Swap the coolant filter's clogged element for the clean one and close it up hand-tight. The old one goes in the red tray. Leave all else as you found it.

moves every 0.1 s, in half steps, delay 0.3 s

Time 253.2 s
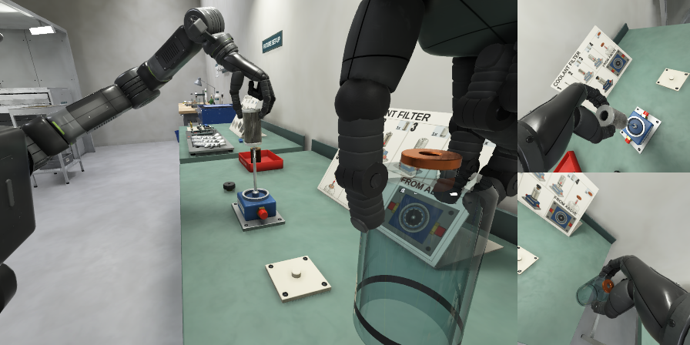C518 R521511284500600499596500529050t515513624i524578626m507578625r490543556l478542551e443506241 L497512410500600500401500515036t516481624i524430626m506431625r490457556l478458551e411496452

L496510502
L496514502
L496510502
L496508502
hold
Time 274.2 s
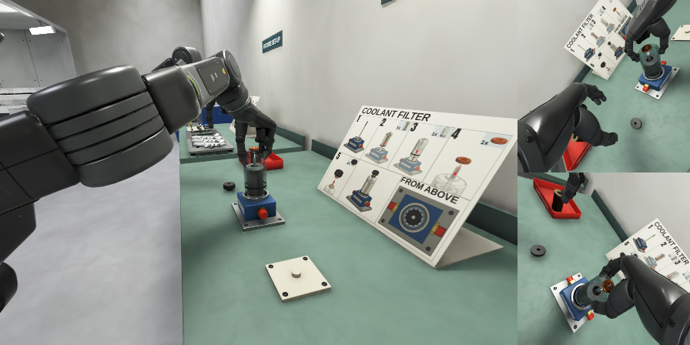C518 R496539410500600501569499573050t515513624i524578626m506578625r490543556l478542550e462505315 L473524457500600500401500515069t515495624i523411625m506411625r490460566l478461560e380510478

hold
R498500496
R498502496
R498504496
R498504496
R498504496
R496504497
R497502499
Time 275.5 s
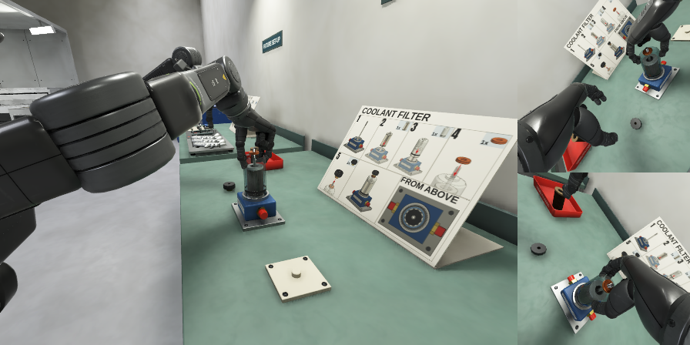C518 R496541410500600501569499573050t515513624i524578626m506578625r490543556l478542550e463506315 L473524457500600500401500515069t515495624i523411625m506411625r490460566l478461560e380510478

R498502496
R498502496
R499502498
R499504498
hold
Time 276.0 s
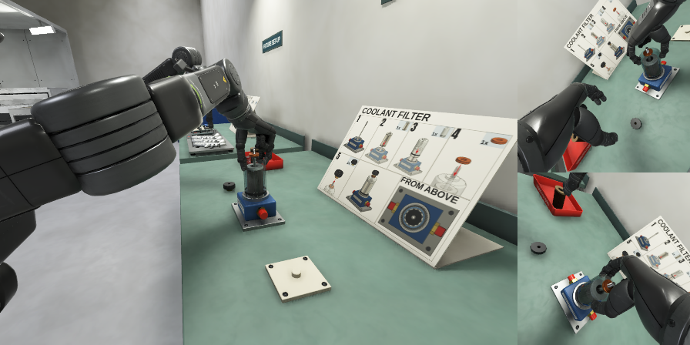C518 R496542410500600501569499573050t516513624i524578626m506578625r490543556l478542550e463507314 L473524458500600500401500515069t515495624i523411625m506411625r490460566l478461560e380510478

R498504496
R498506496
R496508497
hold
hold
R499506498t502528495i498486498m500487497
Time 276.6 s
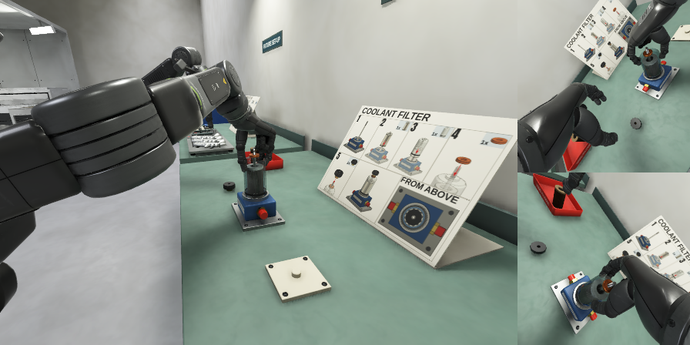C518 R496543410500600501569499573050t516513624i524578625m506578625r490543556l478542550e463507314 L473524457500600500401500515069t515495624i523411625m506411625r490460566l478461560e380510478

R499502498t501513499i499494500m500494499
R498498496t500499500i500501500m500501500
R496492497
R498480496t500499500i500501500m500501500
R499466498t500499500i500501500m500501500
R498452496t500497500i500503500m500503500
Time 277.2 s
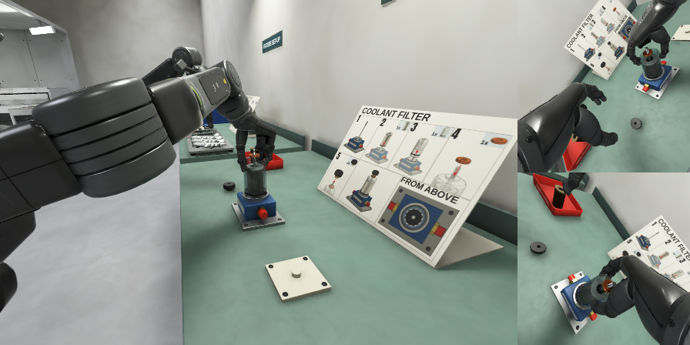C518 R496543410500600501569500573053t516511624i524579626m506580625r490543556l478542550e463507314 L473524458500600500401500515069t515495624i523411625m506411625r490460566l478461560e381510478

R496448497t500492500i500509500m500509500r500499502l500499501
R496446497t500489500i500513500m500514500r500498506l501498505e487472511
R497448499t500489500i500513500m500513500r500499504l500498504e486474512
R498454496t500494500r500499503l501498506e488478512
R498464496m500503500r500498504
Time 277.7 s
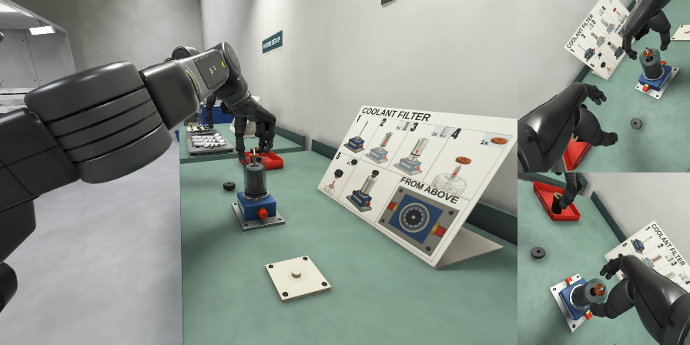C518 R496534410500600501569499573065t516506625i524585626m506586625r490542557l478541551e462504315 L473524457500600500401500515069t515495624i523411625m506411625r490460566l478461560e380510478

R498478496l501500504
R499490498l500500502
Rr500500502
Rl500500501
hold
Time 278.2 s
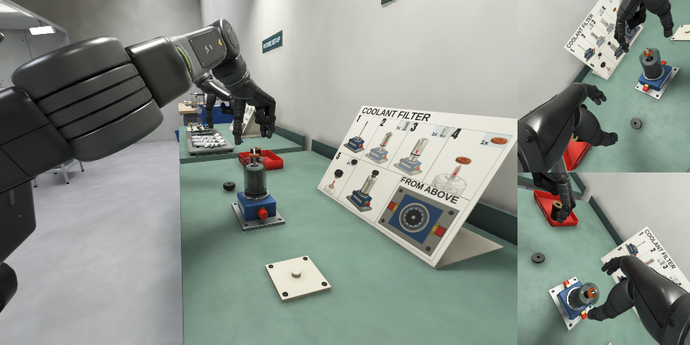C518 R496525410500600501569499573084t515497625i524596626m506596625r490539564l479539558e459499317 L473524457500600500401500515069t515495624i523411625m506411625r490460566l478461560e380510478

Rr500501501 Li500499501m500501500
Lt500504500i498495501m499513496
Lt500510500i495489500m499534481
Lt500515499i493486499m500540463
Lt501513499i494488498m501531459
Lt500508498m501513471
Lt500503499
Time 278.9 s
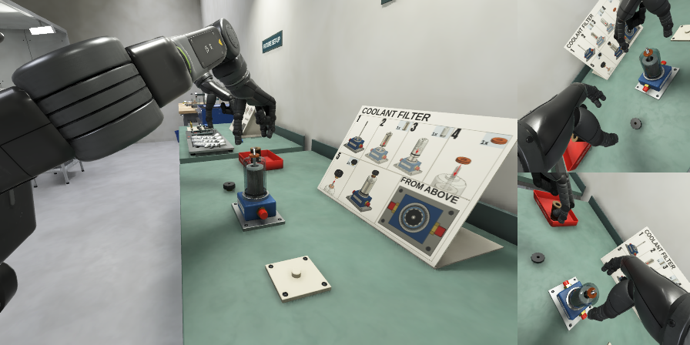C518 R496525410500600501569499573084t515497625i524596626m506596625r490540566l479539560e459499318 L473524457500600500401500515068t515499625i521406626m505426620r490460566l478461560e380510478

Lm500501494
Lm500500495
Lt500497501i499502500
R498494492 L498502496500498500500t500499501i499500500
R499490485 L498508496500496500500t500497501i500501500
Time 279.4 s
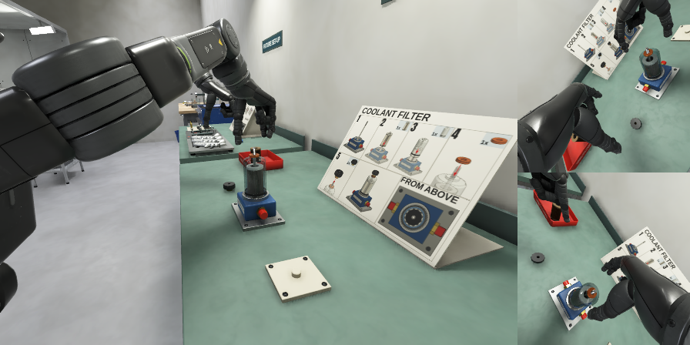C518 R496525410500600501569499573084t515497625i524596626m506596625r490540566l479539560e459499318 L473524457500600500401500515071t515512623i516395624m506456578r490460566l478461560e380510478

R500482473 L498518496500494500500t500499500
R497476463498498501500 L498528496500492500500i500501500
R499476449 L500538496500488500500t500497501i500503501
R501482439 L499542494500486500500t500498501
R503488429 L498548492500486500500t500497501i500504501
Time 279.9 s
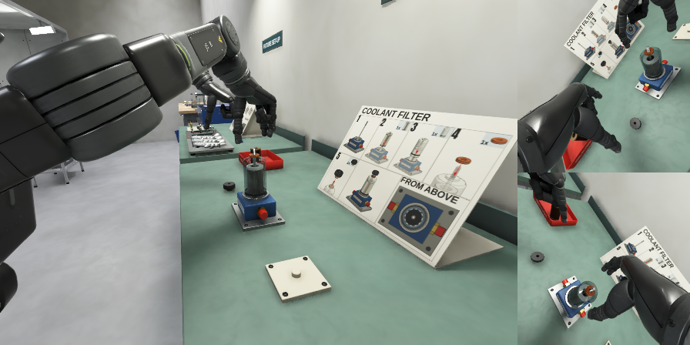C518 R497524408500600501569499573084t515497625i524596626m506596625r490540566l479539560e460498315 L473526457500600500401500513068t515510624i515398625m506456574r490460566l478461560e380511478

R504492427e507496437 L498548492500486500500t500492502i500510502m500500499r500500499l501499499
R501494426 L497550495502484499500t500498500i500502500m500500501r500499500l501500500
R498494428 L498550496502484499500t500497499i500502499
R496494428 L500548496500484500500t500500499i500500499m500500501r500500501e493510504
R498496428 L500546496500484500500t500498499i500502499e496506502
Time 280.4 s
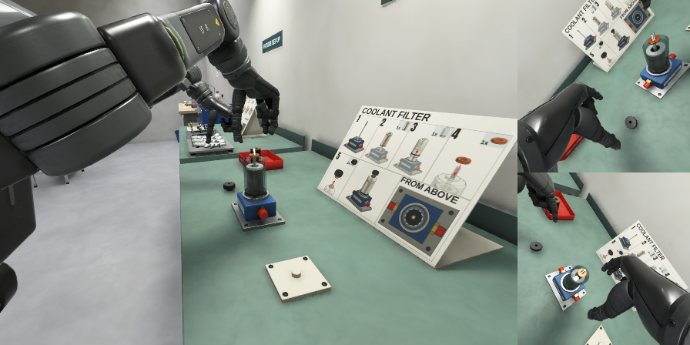C518 R497520393500600500568500573084t515497625i524596626m506596625r490540566l479539560e462497302 L473538456500600500400500501061t515506625i515403626m506456574r490460566l478461560e378515480

R499496427 L501544493500484500500t500496500i500504500
R500498428 L501546493500486500500t500495500
R500496433 L503548492500486500500t500495500i500504500
R499500434 L501550493500486500500t500495500i500504500
R498500432 L500548491500486500500t500495500i500504500
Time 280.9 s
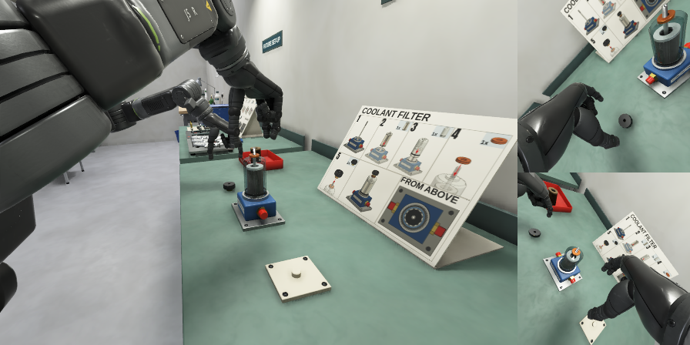C518 R497520375500600500568500573084t515497625i524596626m506596625r490540566l479539560e462498285 L473550456500600500401500487054t515501624i515407625m506456575r490460566l479461560e376518481

R496498428 L497542495502486499500t500497500i500503500m500500499
R495496431e484508445 L497532495502490499500t500490500i500510500m500500498r500500498l500499498
R498500436e482504451 L499522498500492500500t500499500i500502500m500500499r500500499l500499500
R501500448e487504464 L499512498t500490500i500510500m500500499r500500498l500500499
R501500462 L499504498500498500500t500502500i500496500m500500501r500500501l500500501
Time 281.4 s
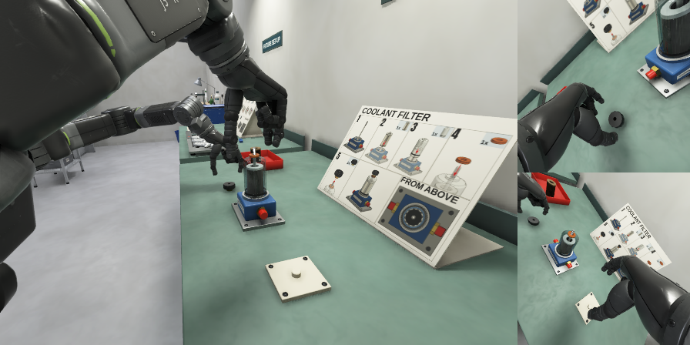C518 R497520359500600500568500573084t515497625i524596626m506596625r490540566l479539560e460502270 L473563455500600500403500475044t515494624i515413625m506456575r490460566l479461560e377522481

R502498477 Lt500502500
R499498489
R498498496
hold
hold
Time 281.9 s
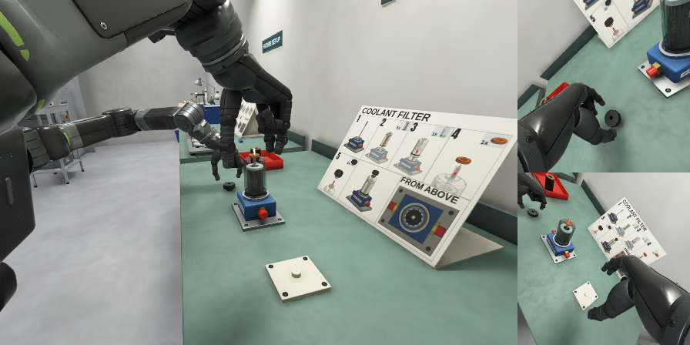C518 R497520347500600500568500573084t515497625i524596626m506596625r490540566l479539560e456503261 L473566454500600500404500472038t515489625i515417626m506456574r490460566l479461559e377523481

L497502499
L498508501t500499500i500501500
L498514501
L499518503i500502500
L498520501t500495500i500505500r500500499l500500499
L499518498t500499500i500501500r499500500l500501500
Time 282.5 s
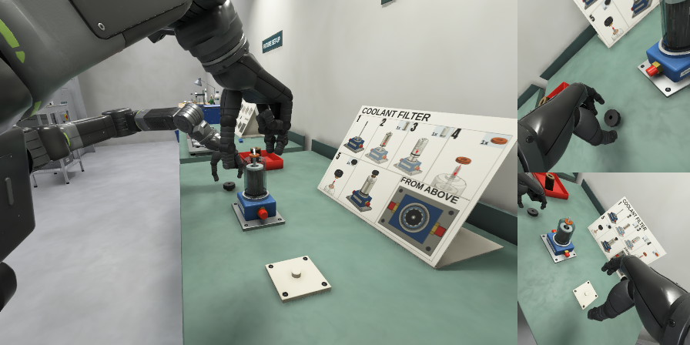C518 R497520347500600500568500573084t515497625i524596626m506596625r490540566l479539560e456504261 L473567455500600500404500472041t515491625i515415625m506456574r490460566l479461560e377523481

L499514498t500495500i500505500m500500499r500500499l500500499
L499512498t500501500i500499500m500501500r500500501l500500501
Li500499500
Lm500500501
hold
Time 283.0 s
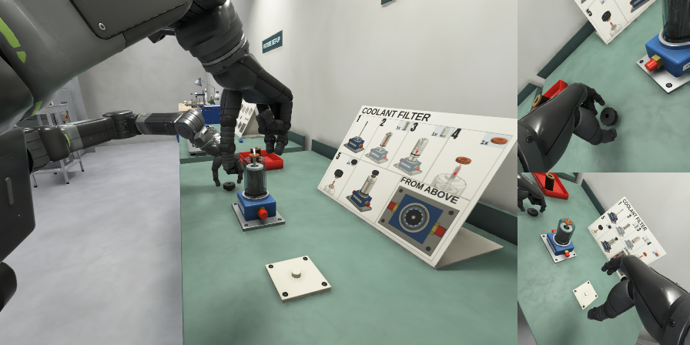C518 R498520347500600500568500573084t515497625i524596626m506596625r490540566l479539560e456504261 L473572455500600500404500472036t515488625i515418625m506456574r490460566l479461559e377525481

hold
Lt500497500i500503500l500500499
Lt500495500i500505500
L500498500
Lt500496500i500505500
Lt500496500i500505500
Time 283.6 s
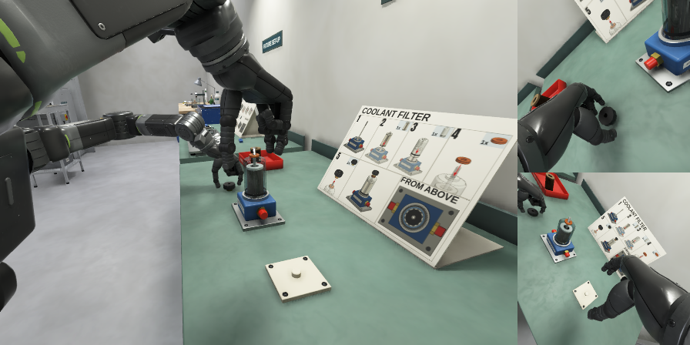C518 R497520347500600500568500573084t515497625i524596626m506596625r490540566l479539560e456504261 L473573455500600500404500472035t515488625i515419625m506456575r490460566l478461560e377526481

Li500505500
Lt500496500i500505500
Lt500496500i500505500
Lt500495500i500502500
Lt500496499i500504499m500500499r500500499
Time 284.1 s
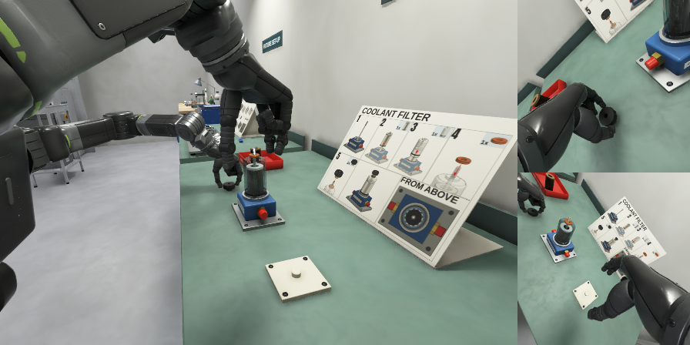C518 R498520347500600500568500573084t515497625i524596626m506596625r490540566l479539560e456504261 L474573455500600500404500472026t515482625i515426626m506456575r490460566l478461559e377526481

Lt500491498i501510498m500500497r500500497l501500498
Lt500487497i501515496
Lt501486497m500500497r500500497l501499497
Lt501485497i502515497m500500497r500500497
Li502514497m500500497r500500497l501500498
Lm500500497r500500497l500500498
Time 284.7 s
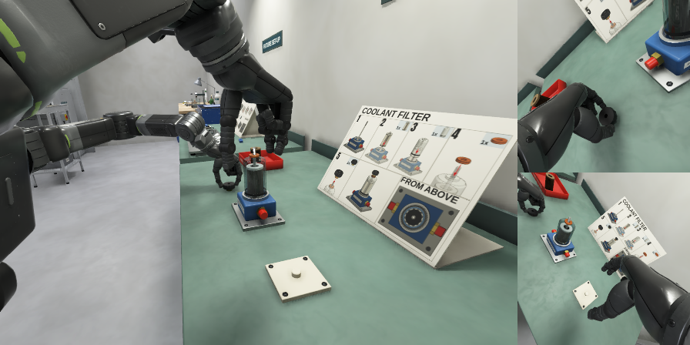C518 R498520347500600500568500573084t515497625i524596626m506596625r490540566l479539560e456504261 L474573455500600500404500472022t515480624i515428625m506456572r490460564l479461558e377526481

Lm500500497r500500497l500500498
hold
Lm500500497r500499497l500499498
hold
Lm500500497l500499498
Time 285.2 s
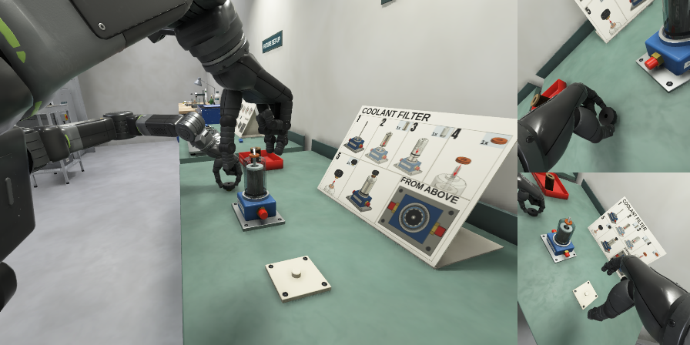C518 R498520347500600500568500573084t515497625i524596626m506596625r490540566l479539560e456504261 L474573455500600500404500472022t515479624i515429625m506456567r490460560l479460554e377526481

hold
L498492496m500499498r499499499
L498482496
L496468497
L496456500r500499499l500499499
L496444497e504478498
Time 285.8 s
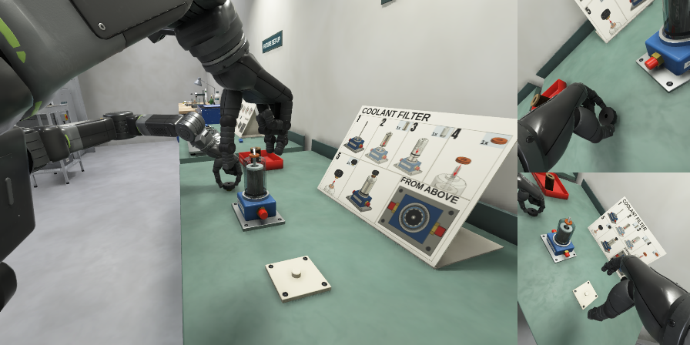C518 R498520347500600500568500573084t515497625i524596626m506596625r490540566l479539560e456504261 L474573455500600500404500472022t515479624i515429625m506456564r490459557l478459552e377526481

L502434495e509474496
L505430488e516472492
L509430482e522472489
L512436474e525470488
L514438471e530472485
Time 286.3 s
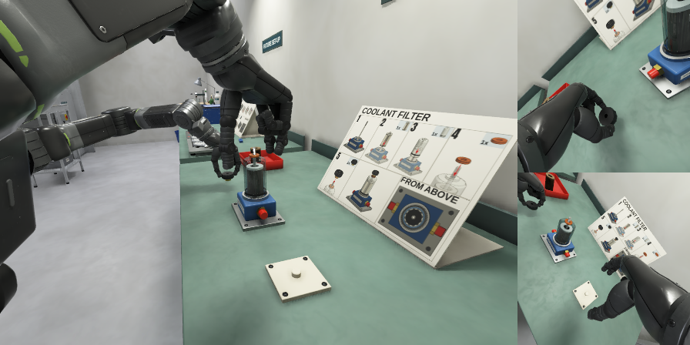C518 R497520347500600500568500573084t515497625i524596626m506596625r490540566l479539560e457504261 L473562455500600500404500472022t515479624i515429625m506455563r490458556l478458551e378522481

L515438468
L514440466
L514438466
L511438468
L511438468
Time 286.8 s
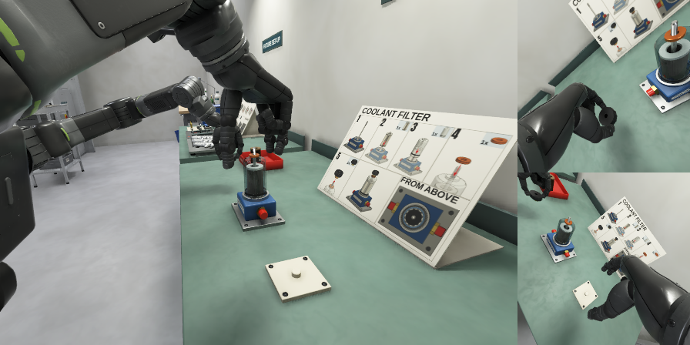C518 R498520347500600500568500573084t515497625i524596626m506596625r490540566l479539560e456503261 L477546449500600500404500472022t515479624i515429625m506455563r490458556l478458551e384515478

L511440468
L513442467
L514446464
L518456460e531468469
L520466454e534468465
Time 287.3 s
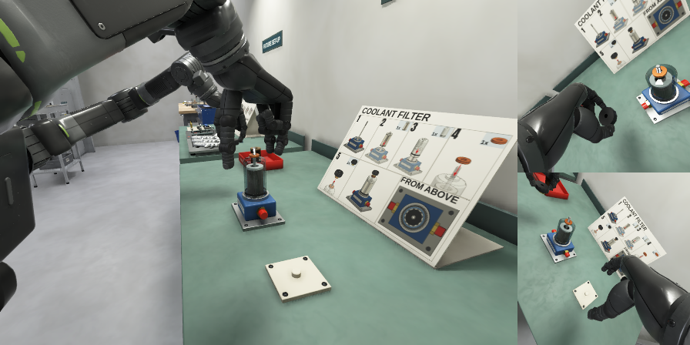C518 R497520347500600500568500573084t515497625i524596626m506596625r490540566l479539560e456503261 L480532441500600500404500472022t515479624i515429625m506455563r490458556l478458551e391508473

L524472450
L526476445
L527484442
L531494440
L532500442
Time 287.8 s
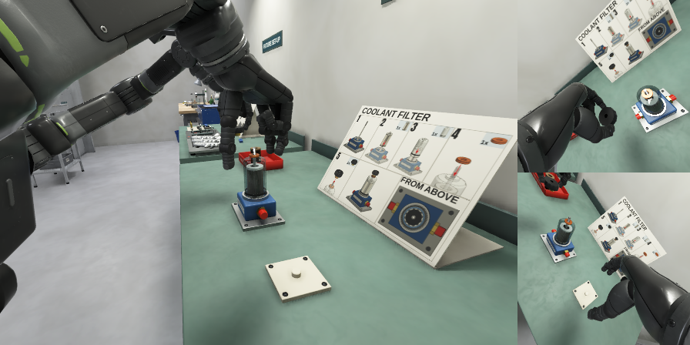C518 R498520347500600500568500573084t515497625i524596626m506596625r490540566l479539560e456504261 L486522431500600500404500472022t515479624i515429625m506455563r490458556l478458551e399500465

L532502442
L525504447
L517510458e523494471
L512516474
L504518489
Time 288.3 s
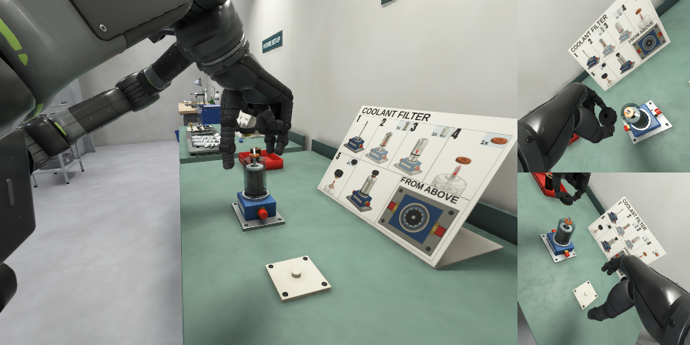C518 R498520347500600500568500573084t515497625i524596626m506596625r490540566l479539560e456504261 L494520416500600500404500472022t515479624i515429625m506455563r490458556l478458551e410498455

L502516499
L499506503
hold
hold
hold
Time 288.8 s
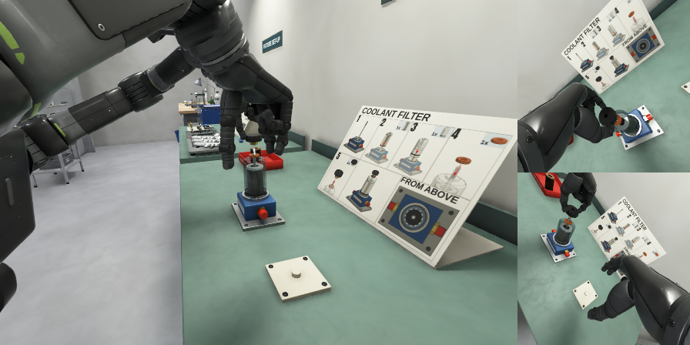C518 R498520346500600500568500573084t515497625i524596626m506596625r490540566l479539560e456504261 L497525410500600500404500472022t515479624i515429625m506455563r490458556l478458551e413498451

hold
L496498502
L497498504
L497498504
hold
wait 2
